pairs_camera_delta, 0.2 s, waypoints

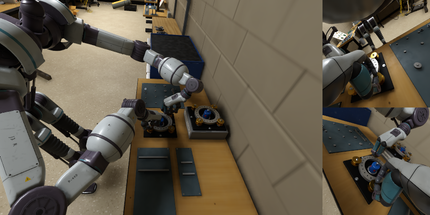R -59 119 919, -11 74 67, 85 -28 44, 0, tips 23 43 134, 28 70 135, 9 56 79. L 52 39 1022, -8 75 66, 98 -7 20, 0, tips 24 -42 134, 27 -69 135, 9 -56 79. Base. Camera 1554, 8 -74 -66

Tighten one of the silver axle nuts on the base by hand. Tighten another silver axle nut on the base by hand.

R: position x=-3 y=+1 z=+0 rotation rx=-4.7 ry=+35.3 rz=+30.7 grip=+1 thumb thumb_x=+2 thumb_y=+10 thumb_z=-5 index index_x=+1 index_y=-5 index_z=-2 middle middle_x=+0 middle_y=+0 middle_z=+0 | L: position x=-4 y=-1 z=+2 rotation rx=-3.2 ry=+34.6 rz=+31.1 thumb thumb_x=+1 thumb_y=-10 thumb_z=-5 index index_x=+1 index_y=+6 index_z=-3 middle middle_x=+0 middle_y=+0 middle_z=+0 | base forward=+1 left=-1 turn_left=+0.0
